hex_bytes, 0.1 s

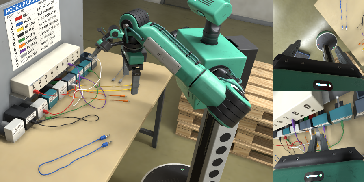R -203 968 1819, -61 78 -12, 33 40 86, 12. L 23 564 898, 0 100 0, -25 0 97, 110. Base. Camera 1968, 4 56 83, 100 -8 0

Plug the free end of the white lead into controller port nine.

82580A82B91B7FE8AEFFF800800800800800800000800800800
